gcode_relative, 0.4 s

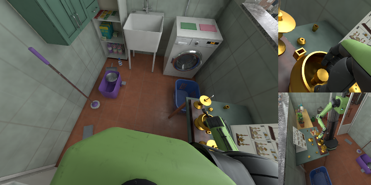R 341 -467 173, 5 -1 -100, 35 -94 2, 42, tips 16 20 124, 24 81 125, 6 72 124, -10 40 66. Base. Camera 113 13 886, 47 9 -88, 18 -98 0

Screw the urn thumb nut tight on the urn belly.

G91 G1 X0.3 Y0.0 Z0.2 A0.0 B0.0 C0.0 S71.0
M100 (thumb) -0.8 -4.3 -0.5
M100 (index) -0.1 -4.3 0.0
M100 (middle) -0.7 11.8 -0.1
